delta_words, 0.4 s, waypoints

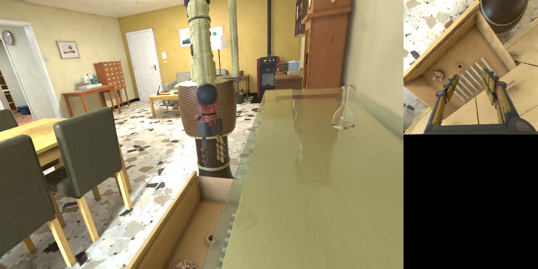R 6 417 804, 0 100 1, 84 -1 54, 64. Camera 784, -4 35 94, 99 11 0

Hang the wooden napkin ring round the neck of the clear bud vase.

R left 35 down 142 near 44 tipnear 1 ccw 15
